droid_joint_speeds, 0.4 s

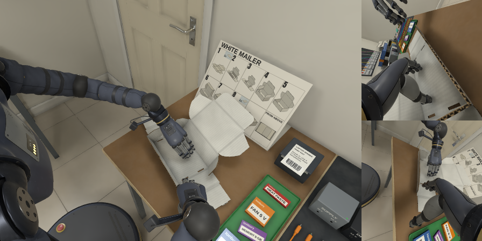R joints 1 51 3 121 79 -83 -38, 396 -278 906, 1 -1 -100, 43 90 0, 96, tips 15 -13 123, 21 106 124, 4 107 125, -12 108 121, -28 105 102. L joints 46 20 -64 88 60 -52 -48, 532 -41 819, 36 -6 -93, 7 100 -4, 82, tips 12 4 124, 19 -92 126, 4 -94 125, -13 -95 122, -28 -96 107. Torso joints 703. Base. Camera 244 -478 1569, 37 55 -75, 83 -55 1

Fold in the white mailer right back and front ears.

[0.00, 0.00, 0.00, 0.00, 0.00, 0.00, 0.00, 0.00, 0.000, 0.000, 0.000, 0.000, 0.000, 0.000, 0.000, 0.000, 0.000, 0.000, 0.000, 0.000, 0.000, 0.000, 0.000, 0.00, 0.00, 0.00, 0.00, 0.00, 0.00, 0.00, 0.30, 0.008, -0.010, 0.001, 0.006, -0.005, 0.000, 0.000, 0.000, 0.000, 0.000, 0.000, 0.000, 0.000, 0.000, 0.000, 0.000, 0.000, 0.000, 0.000]
